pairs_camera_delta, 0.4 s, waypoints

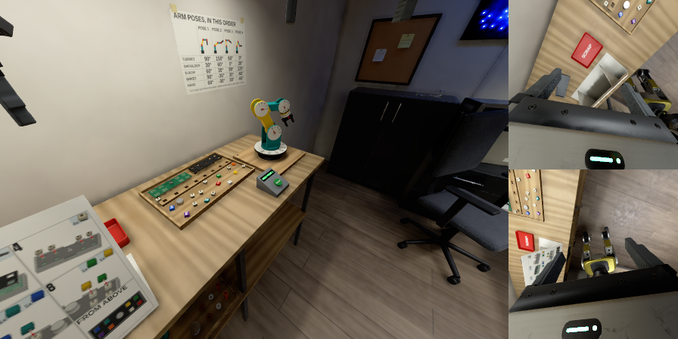R 104 -181 191, 0 82 57, 98 10 -14, 110. L -452 -97 304, 2 82 57, 96 15 -25, 110. Base. Head 10 35. Camera 495, 0 -82 -57

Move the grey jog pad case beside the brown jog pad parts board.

R: position x=+0 y=+0 z=+0 | L: position x=-92 y=+59 z=-19 rotation rx=+0.8 ry=+1.9 rz=+1.5 | base forward=+0 left=+0 turn_left=+0.0
